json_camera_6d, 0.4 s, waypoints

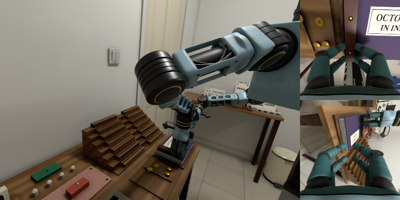R 225 146 862, -60 60 -53, -23 -77 -60, 12, tips 18 -14 131, 19 14 131, -19 14 131, -19 -14 131. L 129 239 647, -8 96 28, 50 -20 84, 17, tips 19 17 130, 19 -16 130, -19 -16 130, -19 17 130. Base. Camera 454, 8 -96 -28
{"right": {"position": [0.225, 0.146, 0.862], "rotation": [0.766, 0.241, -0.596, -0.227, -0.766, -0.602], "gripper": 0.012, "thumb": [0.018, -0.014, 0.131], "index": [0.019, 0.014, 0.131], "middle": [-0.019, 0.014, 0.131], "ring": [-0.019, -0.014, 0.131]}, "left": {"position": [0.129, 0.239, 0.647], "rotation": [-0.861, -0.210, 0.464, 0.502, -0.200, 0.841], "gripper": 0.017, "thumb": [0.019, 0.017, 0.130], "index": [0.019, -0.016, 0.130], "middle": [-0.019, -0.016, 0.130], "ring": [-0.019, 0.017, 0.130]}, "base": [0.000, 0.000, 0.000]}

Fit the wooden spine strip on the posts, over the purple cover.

{"right": {"position": [0.224, 0.146, 0.862], "rotation": [0.766, 0.248, -0.593, -0.221, -0.765, -0.605], "gripper": 0.012, "thumb": [0.018, -0.015, 0.130], "index": [0.019, 0.014, 0.131], "middle": [-0.019, 0.014, 0.131], "ring": [-0.019, -0.014, 0.131]}, "left": {"position": [0.129, 0.238, 0.647], "rotation": [-0.861, -0.211, 0.464, 0.502, -0.200, 0.841], "gripper": 0.033, "thumb": [0.019, 0.026, 0.130], "index": [0.019, -0.026, 0.131], "middle": [-0.019, -0.026, 0.131], "ring": [-0.019, 0.026, 0.131]}, "base": [0.000, 0.000, -0.001]}
